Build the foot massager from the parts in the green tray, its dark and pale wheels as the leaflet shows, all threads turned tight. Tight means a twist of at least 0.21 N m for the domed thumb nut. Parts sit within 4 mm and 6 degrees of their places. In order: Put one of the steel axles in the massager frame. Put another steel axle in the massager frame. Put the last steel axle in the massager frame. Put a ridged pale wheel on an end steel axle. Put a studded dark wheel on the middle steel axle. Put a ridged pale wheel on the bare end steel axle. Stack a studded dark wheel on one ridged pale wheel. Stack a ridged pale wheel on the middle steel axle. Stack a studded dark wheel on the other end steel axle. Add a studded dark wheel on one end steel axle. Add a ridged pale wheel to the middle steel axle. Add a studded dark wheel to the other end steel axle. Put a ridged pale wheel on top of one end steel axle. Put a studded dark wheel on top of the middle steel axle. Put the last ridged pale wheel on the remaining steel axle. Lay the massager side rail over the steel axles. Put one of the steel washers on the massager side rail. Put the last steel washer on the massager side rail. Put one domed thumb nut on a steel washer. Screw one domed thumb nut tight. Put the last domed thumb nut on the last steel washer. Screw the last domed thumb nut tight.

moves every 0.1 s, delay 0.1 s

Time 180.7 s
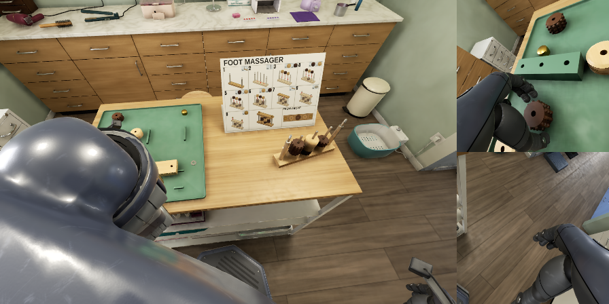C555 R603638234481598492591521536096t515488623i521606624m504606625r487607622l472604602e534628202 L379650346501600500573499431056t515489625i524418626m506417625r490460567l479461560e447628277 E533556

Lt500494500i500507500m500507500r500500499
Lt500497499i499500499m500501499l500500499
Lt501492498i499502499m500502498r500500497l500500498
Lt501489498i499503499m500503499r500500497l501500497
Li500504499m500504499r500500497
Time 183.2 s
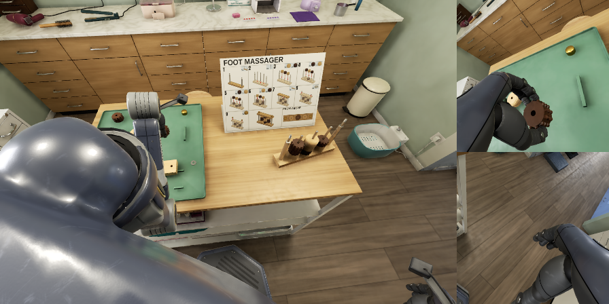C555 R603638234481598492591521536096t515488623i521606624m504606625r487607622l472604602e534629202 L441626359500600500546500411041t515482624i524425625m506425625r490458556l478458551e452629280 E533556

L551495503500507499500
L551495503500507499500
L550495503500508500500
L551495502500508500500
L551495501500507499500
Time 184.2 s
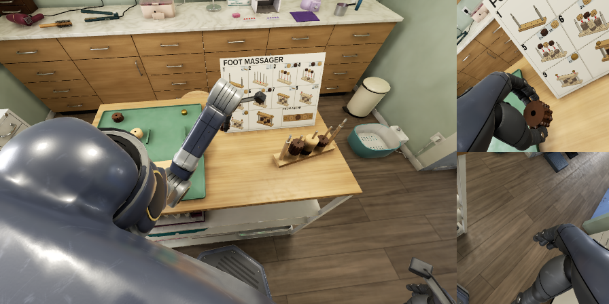C555 R603638233481598492591521536096t515488623i521606624m504606625r487607622l472604602e533628202 L498621362499600500519500402041t515482624i524425625m506425625r490458556l478458551e458623299 E533556

L550493499500508499500
L550491498501508499500
L550490497501507499500
L550490497500507500500e526481520
L550490497500508500500
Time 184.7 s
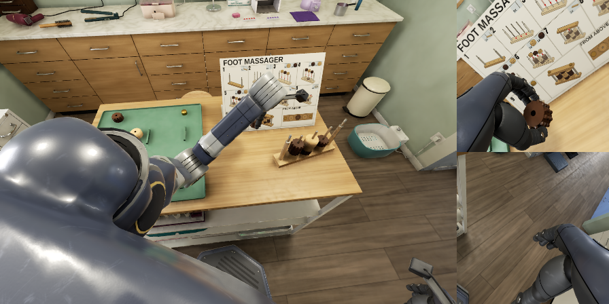C555 R602638233481598492591521536096t515488623i521606624m504606625r487607622l472604602e533628202 L524617362500600500507500400041t515482624i524425625m506425625r490458556l478458551e470615311 E533556

L550489497500508499500
L550488497500507499500t499489498r500499500
L550487497500507499500
L549487497501508499500
L549487498501508500500
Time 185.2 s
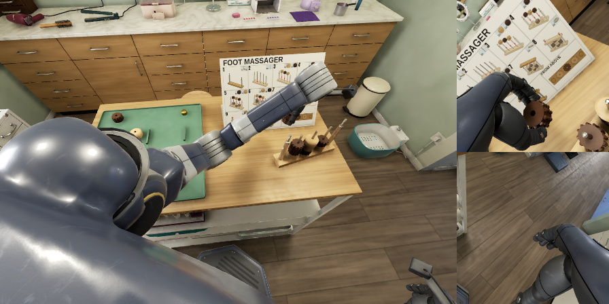C555 R602638233481598492591521536096t515488623i521606624m504606625r487607622l472604602e533628202 L555610361500600500491500400041t514481624i524425625m506425625r490457556l478458551e488603319 E533556

L549488499500508500500
L549490499500507499500
L546494499501507499500e527473498
L541497500501506499500
L529499500501504499500t502490498
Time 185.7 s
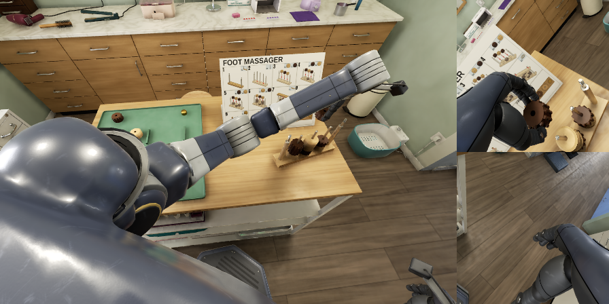C555 R602638233481598492591521536096t515488623i521606624m504606625r487607622l472604602e533628202 L582606360499600500477500403041t514481624i524425625m506425625r490457556l478458551e505588319 E533556

L516500500500503499500
L506500501
hold
L498499500501500499500
hold
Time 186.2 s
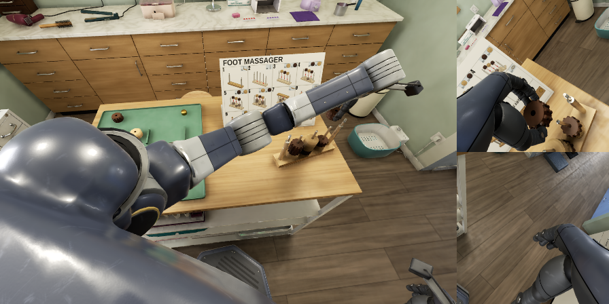C555 R602638233481598492591521536096t515488623i521606624m504606625r487607622l472604602e533628202 L590606361500600500473500404041t515481624i524425625m506425625r490457556l478458551e511583317 E533556

hold
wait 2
L498500500
L497500500
hold
hold
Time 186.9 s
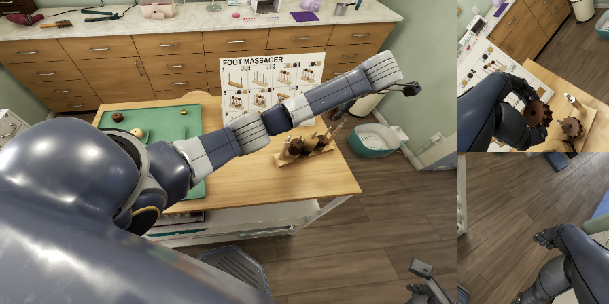C555 R602638233481598492591521536096t515488623i521606624m504606625r487607622l472604602e533628202 L589606361500600500473500404041t515481624i524425625m506425625r490457556l478458551e510584317 E533556

hold
L501503496
L503509493
L504513491
L504515491
L503513494
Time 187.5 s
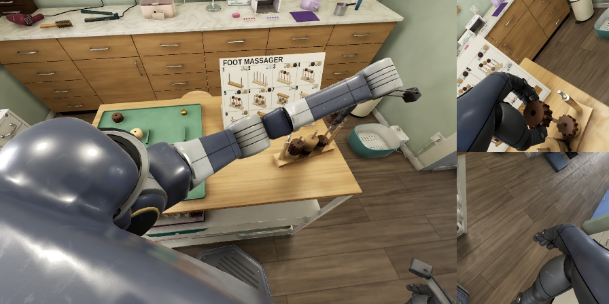C555 R602638233481598492591521536096t515488623i521606624m504606625r487607622l472604602e533628202 L591610358500600500473500404041t515481624i524425625m506425625r490457556l478458551e511585316 E533556

L501510497
L499509499
L498510499
L498515500
L498521500
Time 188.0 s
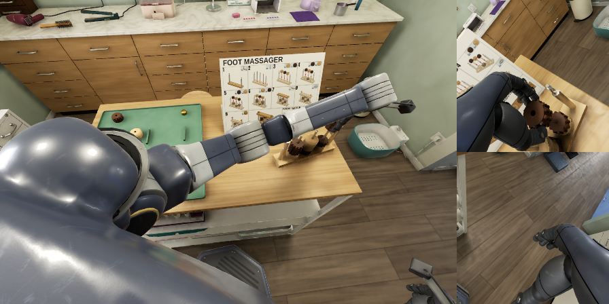C555 R602638233481598492591521536096t515488623i521606624m504606625r487607622l472604602e533628202 L592616357500600500473500404041t515481624i524425625m506425625r490457556l478458551e511588314 E533556

L498526499
L499526499
L498522499
L498515499
L498507499
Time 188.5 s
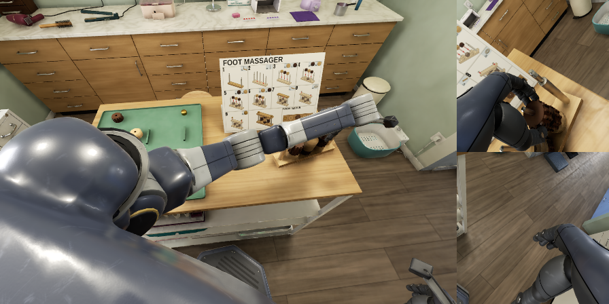C555 R602638233481598492591521536096t515488623i521606624m504606625r487607622l472604602e533628202 L592629357500600500473500404041t515481624i524425625m506425625r490457556l478458551e509593312 E533556

L499501500
L499499500
hold
hold
Lt500492499i500504499m500504499
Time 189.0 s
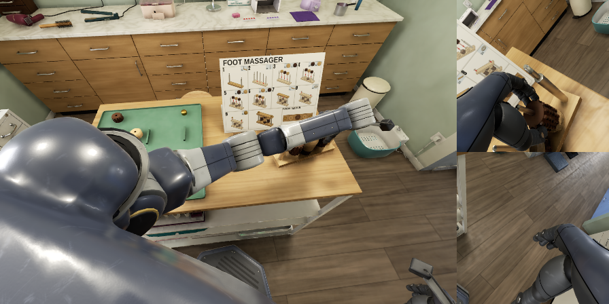C555 R602638233481598492591521536096t515488623i521606624m504606625r487607622l472604602e533628202 L592632357500600500473500404041t515481624i524425625m506425625r490457556l478458551e508594311 E533556

Lt500497500i500501500m500501500
Lt500501500i500499500m500499500
Lt500502500i500498500m500498500
Lt500503500i500497500m500497500
Lt500504500i500496500m500496500
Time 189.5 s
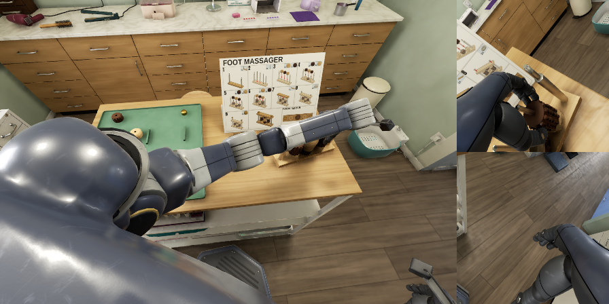C555 R602638233481598492591521536096t515488623i521606624m504606625r487607622l472604602e533628202 L592632357500600500473500404045t515484624i524424625m506423625r490457556l478458551e508594311 E533556

Lt500506500i500493500m500494500r500502503l501502502
Lr500503504l500501503
Lr500502506l501502506
Ll500501504
L499498499
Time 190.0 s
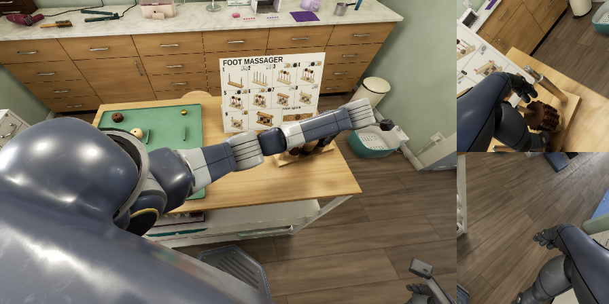C555 R602638233481598492591521536096t515488623i521606624m504606625r487607622l472604602e533628202 L592632357500600500473500404057t515489624i524417625m506417625r490460561l479460555e508594311 E533556

L499493499r500500502l500500502
L499485500r500500502
L497475500r500500502
L494467500r500500502l500500502
L480468502500498500500
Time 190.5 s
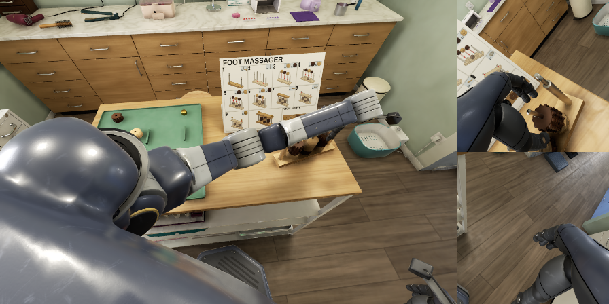C555 R602638233481598492591521536096t515488623i521606624m504606625r487607622l472604602e533628202 L591625357500600501473501404058t515490624i524416625m506417625r490460564l478460558e509592312 E533556

L465473504500495500500e482505513
L454483506499494501500l501500500e474512513
L449491506499494501500t500501500m500499500e470517509
L447496507500494500500
L447499506500494500500
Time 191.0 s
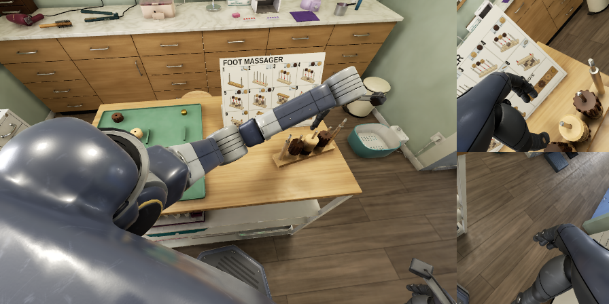C555 R602638233481598492591521536096t515488623i521606624m504606625r487607622l472604602e533629202 L570613360501600501482501402058t515490624i524416625m506416625r490460566l479461559e498597318 E533556

L446501506499494501500
L446502506499494501500i500499500m500499500
L447504505500494501500
L447505505500494501500e469516494
L447505505500493501500e469515493
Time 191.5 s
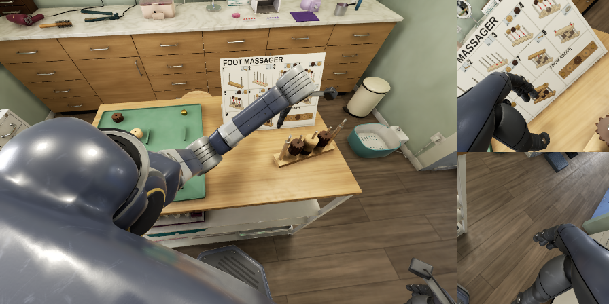C555 R602638233481598492591521536096t515488623i521606624m504606625r487607622l472604602e533628202 L541614363500600501494501400060t515491624i524416625m506415625r490460566l479461559e481608317 E533556

L448506504500493501500t500501500e471515489
L448506504500494500500e473515486
L448506504499494500500e474514484
L448506504499494501500e477513483
L449506504500494501500i500499500m500499500e479512482
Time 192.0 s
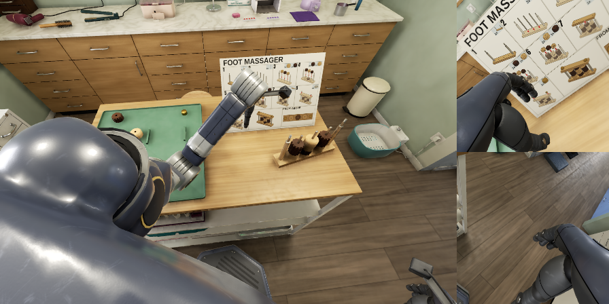C555 R602638233481598492591521536096t515488623i521606624m504606625r487607622l472604602e533628202 L514617366501600500505500400060t515491624i524416625m506415625r490460566l479461559e464617310 E533556

L449506504500494500500e480511481
L448506504500494500500
L448506503500494501500
L449506503500494501500t500501500i500499500
L449506503500494500500
